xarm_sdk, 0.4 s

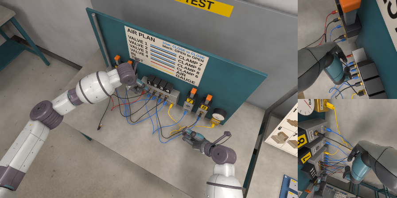R 827 -262 975, 20 98 -3, 0 -3 -100, 8, tips 24 38 133, 26 78 135, 9 54 93. L 956 44 952, 27 -64 -72, 6 -73 68, 8, tips 24 -38 133, 26 -79 135, 9 -54 93. Base. Camera 467 -288 1949, 40 25 -88, 48 -87 -3
right.set_servo_cartesian([826.6, -262.2, 975.1, -91.6, -0.2, -11.8])
right.set_gripper_position(57)
right.move_thumb(24.1, 37.8, 133.2)
right.move_index(26.4, 78.4, 135.3)
right.move_middle(8.9, 54.0, 92.6)
left.set_servo_cartesian([955.8, 43.6, 951.5, 136.5, -9.0, 13.1])
left.set_gripper_position(56)
left.move_thumb(23.7, -38.2, 132.9)
left.move_index(26.1, -79.0, 135.1)
left.move_middle(8.7, -54.0, 93.0)
base.move(0.0, 0.0, 0.0)

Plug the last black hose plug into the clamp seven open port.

right.set_servo_cartesian([826.5, -262.0, 975.2, -91.6, -0.2, -11.8])
right.set_gripper_position(56)
right.move_thumb(24.1, 38.0, 133.2)
right.move_index(26.4, 78.3, 135.3)
right.move_middle(8.9, 54.0, 92.7)
left.set_servo_cartesian([936.4, 51.4, 962.2, 136.5, -8.7, 12.9])
left.set_gripper_position(55)
left.move_thumb(23.8, -38.2, 132.9)
left.move_index(25.6, -79.5, 134.9)
left.move_middle(8.7, -54.2, 92.5)
base.move(0.2, 0.0, 0.0)
